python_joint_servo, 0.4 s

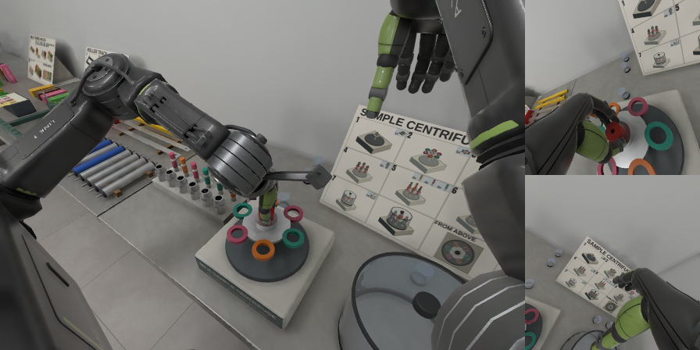R joints 131 34 -84 70 -89 99 -144, 520 -212 422, 0 0 -100, 100 0 0, 96, tips 15 -12 123, 21 106 124, 4 106 125, -13 107 122, -28 104 102. L joints 119 -3 -97 92 88 -102 123, 426 -67 170, 0 0 -100, -84 -54 0, 23, tips 18 -27 124, 23 -66 125, 6 -66 125, -10 -43 56, -22 -42 51. Torso joints 329. Base. Camera 164 -307 550, 57 54 -62, 67 -74 -3
right.servo_j([2.292, 0.592, -1.472, 1.218, -1.561, 1.724, -2.513])
right.gripper.move(0.096)
right.move_thumb(0.015, -0.012, 0.123)
right.move_index(0.021, 0.106, 0.124)
right.move_middle(0.004, 0.106, 0.125)
right.move_ring(-0.013, 0.107, 0.122)
right.move_little(-0.028, 0.104, 0.102)
left.servo_j([2.073, -0.054, -1.696, 1.609, 1.541, -1.780, 2.153])
left.gripper.move(0.023)
left.move_thumb(0.018, -0.027, 0.124)
left.move_index(0.023, -0.066, 0.125)
left.move_middle(0.006, -0.066, 0.125)
left.move_ring(-0.010, -0.043, 0.056)
left.move_little(-0.022, -0.042, 0.051)
torso.move(0.329)
base.move(0.000, 0.000, 0.000)

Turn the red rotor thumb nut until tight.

right.servo_j([2.291, 0.591, -1.473, 1.217, -1.561, 1.724, -2.513])
left.servo_j([2.070, -0.011, -1.686, 1.672, 1.494, -1.729, 2.062])
left.gripper.move(0.008)
left.move_thumb(0.011, -0.057, 0.112)
left.move_index(0.022, -0.052, 0.121)
left.move_middle(0.006, -0.052, 0.119)
left.move_ring(-0.011, -0.043, 0.056)
left.move_little(-0.021, -0.042, 0.051)
